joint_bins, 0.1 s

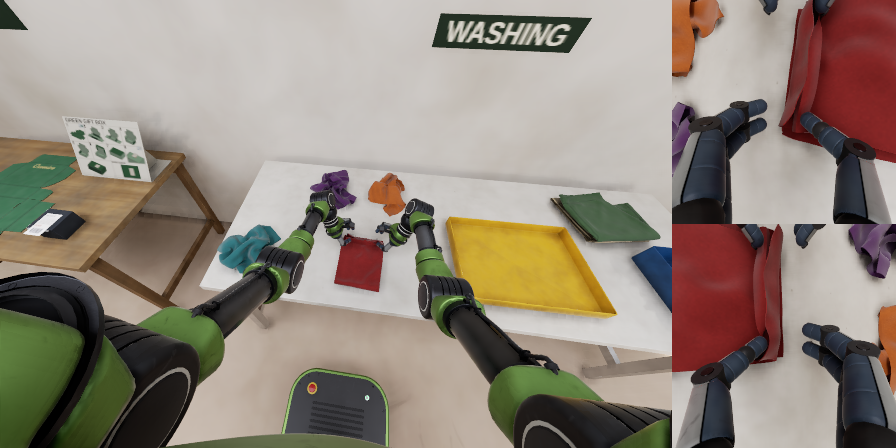R joints -2 37 47 22 -102 -12, 690 -97 43, 36 47 -80, 91 0 41, 38, tips 0 -27 145, 12 28 147, -12 28 147. L joints -8 40 41 24 -96 -8, 696 35 39, 36 -47 -81, -91 0 -41, 36, tips 0 27 146, 12 -27 146, -12 -27 146. Torso joints 642. Base. Head 8 52. Camera 110 10 861, 61 9 -79, 14 -99 0

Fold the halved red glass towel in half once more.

128 130 125 128 129 128 76 128 126 128 128 126 128 128 128 128 128 129 127 128 128 128 67 128 125 128 128 131 127 128 131 128 128 128 128 128 128 128
